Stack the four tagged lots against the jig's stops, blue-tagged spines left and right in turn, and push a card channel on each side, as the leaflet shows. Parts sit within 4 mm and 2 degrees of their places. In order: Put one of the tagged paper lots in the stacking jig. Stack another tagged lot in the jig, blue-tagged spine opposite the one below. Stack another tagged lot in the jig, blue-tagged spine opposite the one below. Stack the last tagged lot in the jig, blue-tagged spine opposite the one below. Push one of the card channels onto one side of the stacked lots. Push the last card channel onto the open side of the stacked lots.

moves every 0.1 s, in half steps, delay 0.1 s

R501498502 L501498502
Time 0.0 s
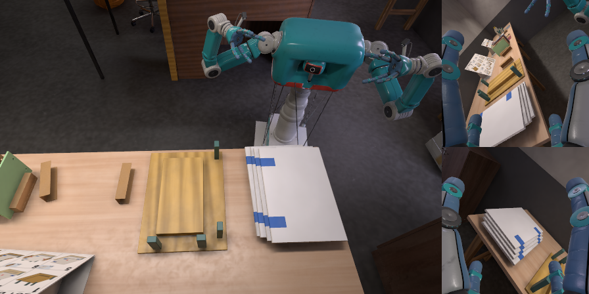C555 R534655483563507423423517438126t500427623i572500623m500572623r428500623e493721539 L651651449400508502501494600126t500573623i573500623m500427623r427500623e719718457

hold
R505496497502500499500
R511494491504500498500e498490492
R519492485508498498500e498484481
R526492479512498497500e497478475
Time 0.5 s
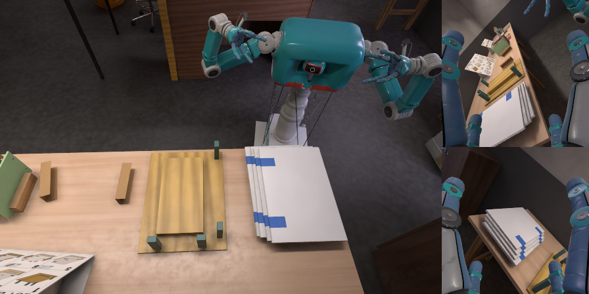C555 R536655481563508423423519439126t500427623i572500623m500572623r428500623e493720538 L651651449400508502501494600126t500573623i573500623m500427623r427500623e719718457

R532492474514498498500e496474473
R539492471516500497500e497466469
R544490467518502496500e498460466
R549492464521504497500e498454463
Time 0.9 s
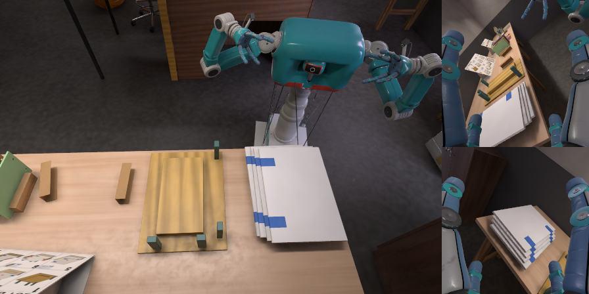C555 R543654475564516425424528441126t500427623i572500623m500572623r428500623e492714532 L651651449400508502501494600126t500573623i573500623m500427623r427500623e719718457

R551492463523506498500e498448463
R553494462523508498500e498446468
R550496461522512496500e502440471
R549498462522516496500e504438472
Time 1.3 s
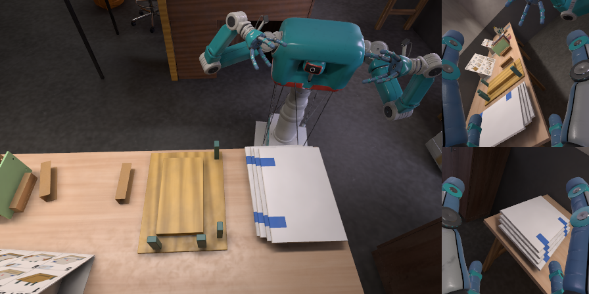C555 R555654466561528426422539451126t500427623i572500623m500572623r428500623e492703524 L651651449400507502501494600126t500573623i573500623m500427623r427500623e719718457

R545498464521520497500
R538498467519522498500
R530500469518526496500e506432489
R521500468515530495500e505432497
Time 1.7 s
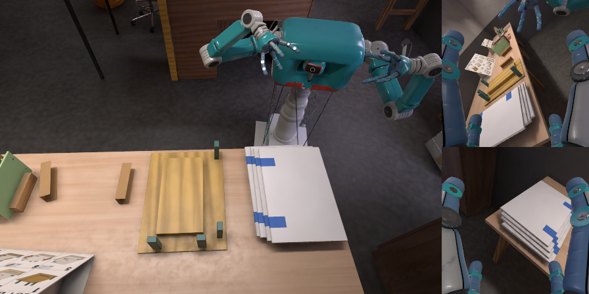C555 R563654458550539423417547470126t500427623i572500623m500572623r428500623e493689519 L651651449400507502501494600126t500573623i573500623m500427623r427500623e719718458

R513498470513532494500e505436502
R505496473510532493500e507438506
R495496474507532492500e506448508
R489492476502532490500e506452513
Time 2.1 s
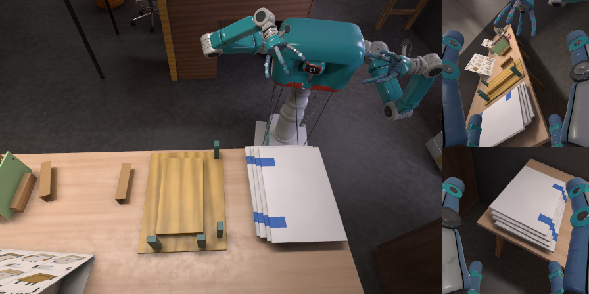C555 R565655451532545417415552495126t500427623i572500623m500572623r428500623e494675519 L651651449400507502501494600126t500573623i573500623m500427623r427500623e719718457

R485492481500530491500e506454517
R482492484499528489500e504462518
R479492488499528489500e503468516
R478492490498524490500e505472515
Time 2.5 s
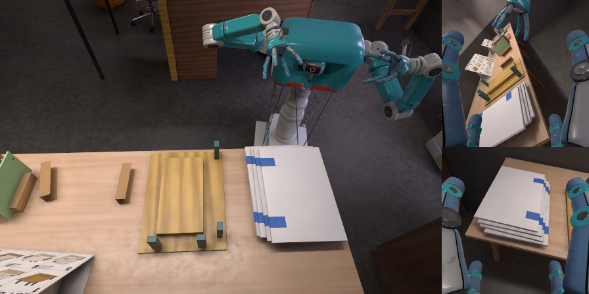C555 R561654446516543411420558514126t500427623i572500623m500572623r428500623e496665522 L651651449400507502501494600126t500573623i573500623m500427623r427500623e719718457

R479490492497520493500e503476516
R482490495497516493500e502480514
R486492498497514495500e502486510
R490492498498510496500e502488508
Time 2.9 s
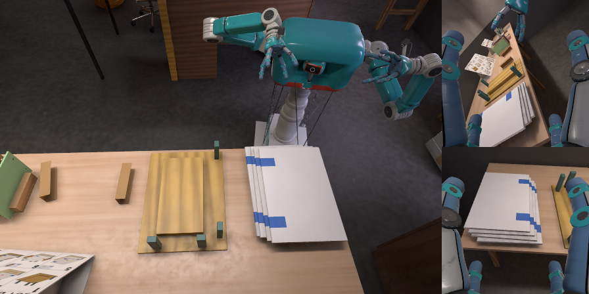C555 R556653444505541409427563524126t500427623i572500623m500572623r428500623e496660525 L651651449400507502501494600126t500573623i573500623m500427623r427500623e719718458

R494494501e500496504
R498494501499502498500e498500501
R501498502
hold
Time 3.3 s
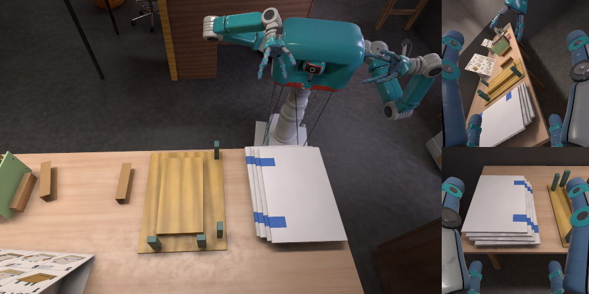C555 R555652444503541409429565527126t500427623i572500623m500572623r428500623e496659526 L651651449400508502501494600126t500573623i573500623m500427623r427500623e719718457

hold
hold
hold
R500494504
R500492504
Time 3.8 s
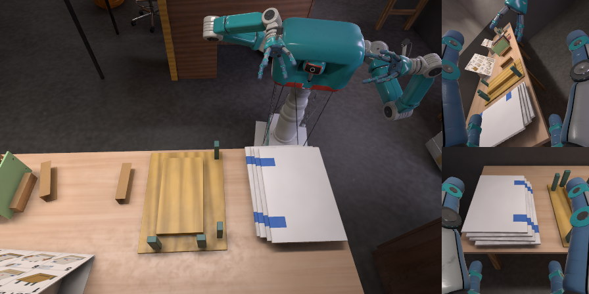C555 R555652444503541409428565527126t500427623i572500623m500572623r428500623e496659526 L651651449400507502501494600126t500573623i573500623m500427623r427500623e719718458

hold
hold
hold
hold
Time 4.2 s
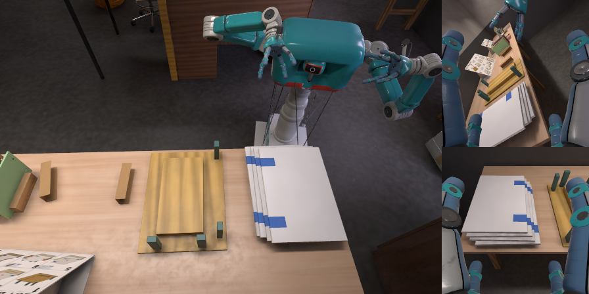C555 R555652444503541409428565527126t500427623i572500623m500572623r428500623e496658526 L651651449400507502501494600126t500573623i573500623m500427623r427500623e719718458

L497496503501500497500
L495496504504498494500e514486498
L492498506507498490500e528474498
L490500507509496485500e539464498
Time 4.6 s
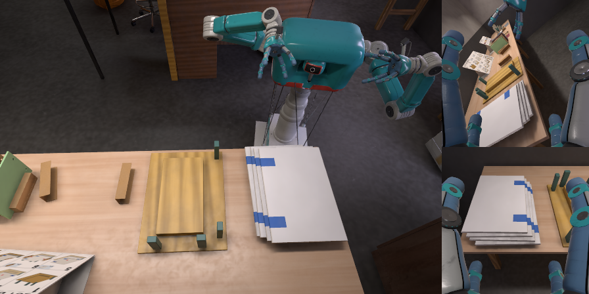C555 R555652444503541409428565527126t500427623i572500623m500572623r428500623e496658526 L650651449401510501500492600126t500573623i573500623m500427623r427500623e720716457

L489502505511494482500e546454499
L490506502515490480500e554446504
L493510499519486478500e560438510
L498516492522482477500e565432516
